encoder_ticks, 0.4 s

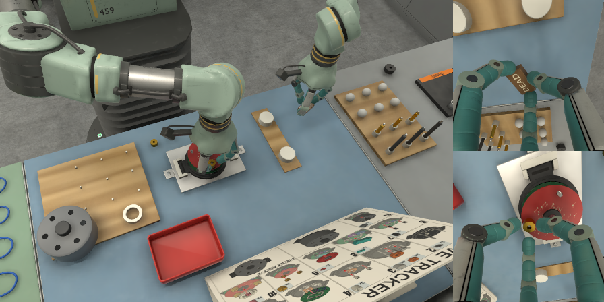R joints 102 -1 -103 72 -104 98 88, 523 69 75, 0 0 -100, -68 73 0, 23, tips 0 -20 146, 17 10 146, -17 10 147. L joints 100 63 -95 108 -122 112 -151, 454 357 80, 0 0 -100, -94 -35 -1, 27, tips 0 7 146, 26 -12 148, -26 -11 148. Torso joints 251. Base. Camera 845 -92 721, -44 27 -86, 40 91 8
3211,2042,877,2871,863,3158,3047,23,0,-20,146,17,10,146,-17,10,147,3184,2765,967,3277,661,3326,327,27,0,7,146,26,-12,148,-26,-11,148,251,0,0,2048

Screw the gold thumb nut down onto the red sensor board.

3231,2035,843,2868,909,3128,2386,23,0,-20,146,17,10,146,-17,10,147,3184,2765,967,3278,661,3326,327,11,0,5,145,5,-7,140,-4,-7,140,251,0,0,2048
